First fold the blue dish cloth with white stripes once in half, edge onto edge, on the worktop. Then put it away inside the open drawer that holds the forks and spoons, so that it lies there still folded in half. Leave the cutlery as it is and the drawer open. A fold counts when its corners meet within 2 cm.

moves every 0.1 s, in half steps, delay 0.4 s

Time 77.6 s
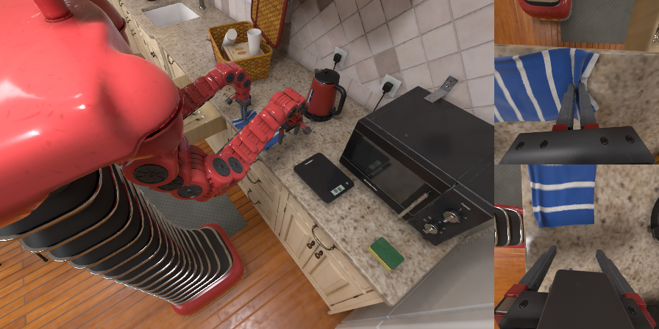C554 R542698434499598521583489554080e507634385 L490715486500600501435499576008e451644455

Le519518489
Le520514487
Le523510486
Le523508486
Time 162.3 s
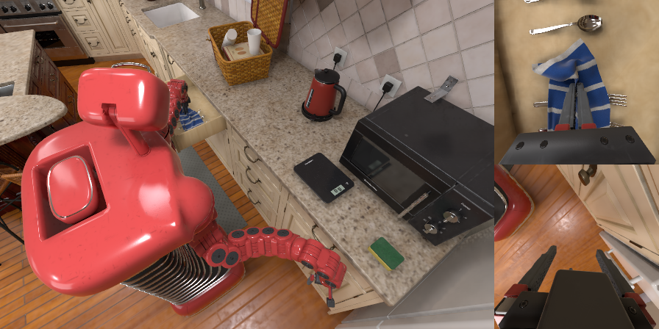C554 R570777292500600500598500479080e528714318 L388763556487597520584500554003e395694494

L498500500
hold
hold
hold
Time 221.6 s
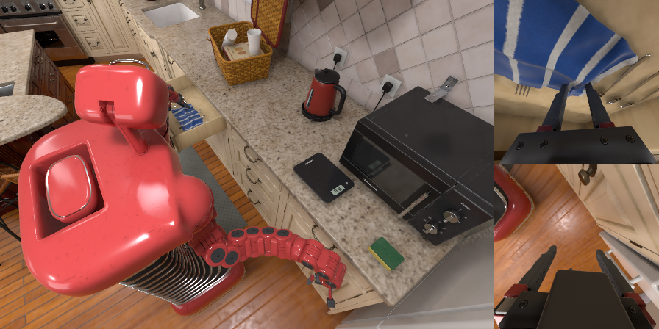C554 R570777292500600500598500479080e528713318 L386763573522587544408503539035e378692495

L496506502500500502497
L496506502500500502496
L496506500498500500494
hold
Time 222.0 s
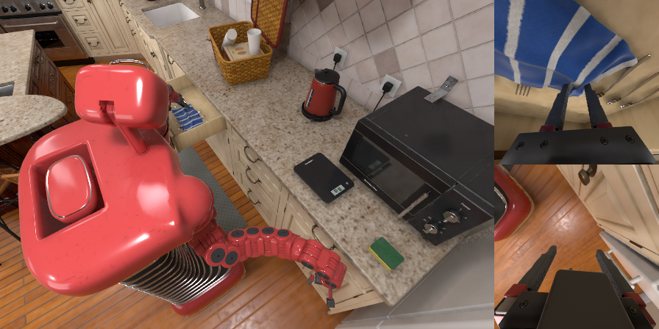C554 R570777292500600500598500479080e528713318 L386763573522587544408504539030e378693495

hold
L496506500500498502496
hold
L496506498
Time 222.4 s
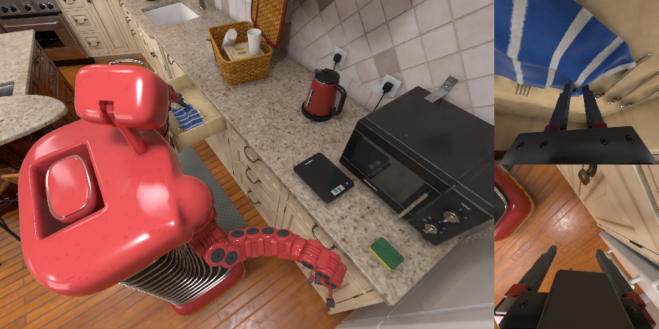C554 R570777292500600500598500479080e528713318 L386763573522587543408504539022e378692495

L498506498498500500497
L500508500498500500496
L498508500500500500496
hold
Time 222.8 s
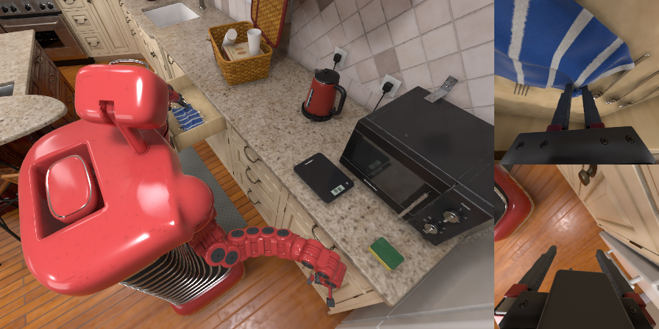C554 R570776292500600500598500479080e528713318 L386763573521587544408503539018e378690496

L496508498500500500496
hold
L496508500498500500494
hold
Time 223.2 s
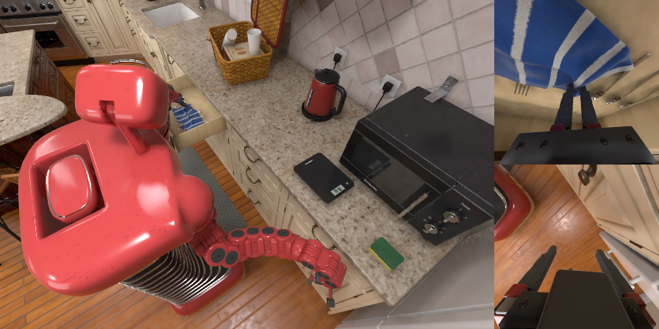C554 R570777292500600500598500479080e528713318 L386763573521587544408503539012e379692496

L498506498
hold
hold
L498508498
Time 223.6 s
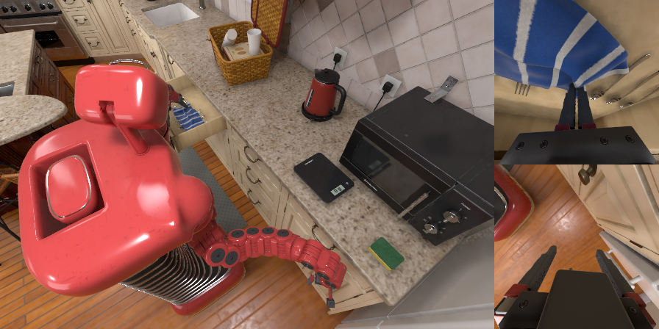C554 R570777292500600500598500479080e528713318 L386763573522587544408503539004e379692496

L498508498
L498508498500500500500
hold
hold
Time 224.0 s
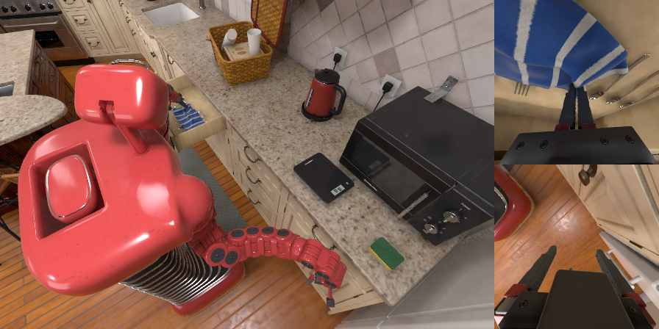C554 R570776292500600500598500479080e528713318 L386763573522587543408503539004e379689496

hold
hold
hold
hold
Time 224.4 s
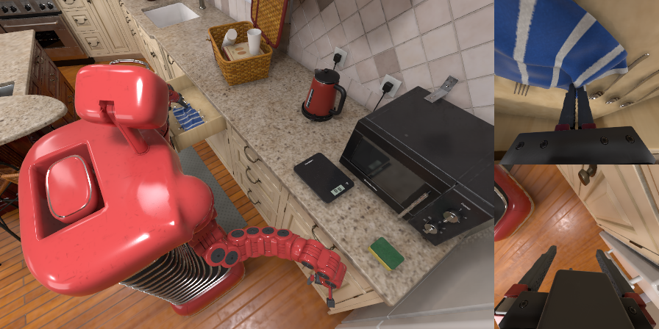C554 R570777292500600500598500479080e528713318 L386763573521587544408503539004e379691496

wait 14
L498500498
L500498496
L500494496
L499488494
L499480494
L499476494
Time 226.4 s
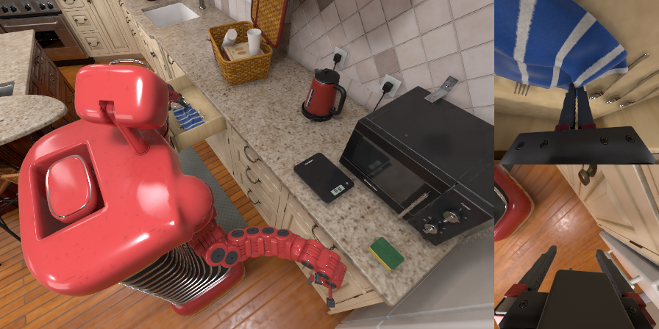C554 R570777292500600500598500479080e528713318 L386763573522587544408503539004e378691496

L501474494
L501472494
L501472494e495474494
L495470492e491482491
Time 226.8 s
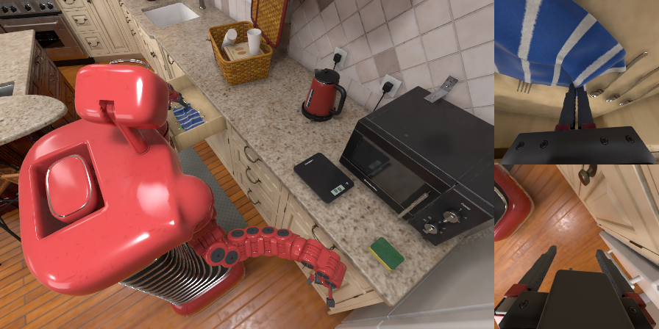C554 R570776292500600500598500479080e528713318 L386761572522587544408503539003e377686496

L497474492e491492491
Re500500500 L497478494e493496491
L502486496e495504491
Re502512504 L500488498e495506491
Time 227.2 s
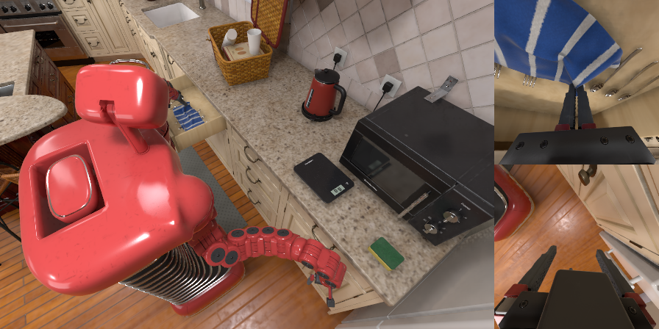C554 R570777292500600500598500479080e528713318 L387757571521587544408503539003e376679495

hold
L500492498
hold
hold
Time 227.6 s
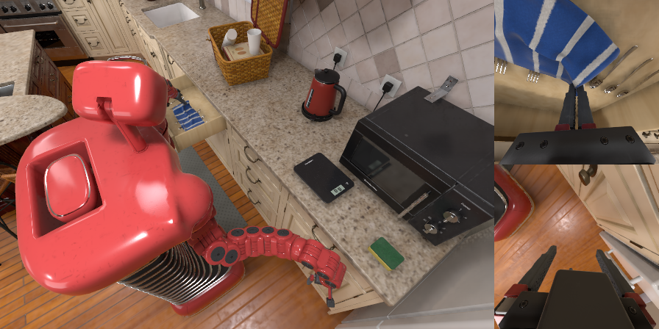C554 R570777292500600500598500479080e528713318 L387753570521587544408503539003e375678493

hold
hold
hold
L500498502
hold
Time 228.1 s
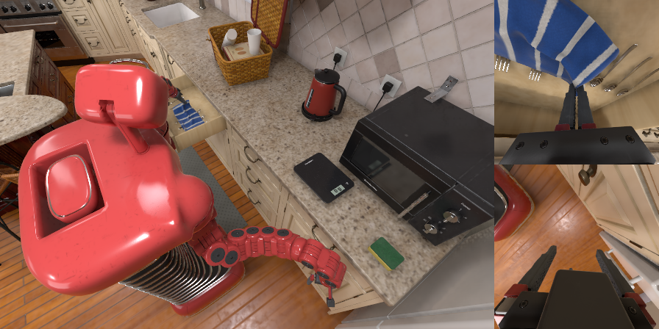C554 R570776292500600500598500479080e528713318 L387752570522587543408503539003e374678493

hold
hold
hold
hold
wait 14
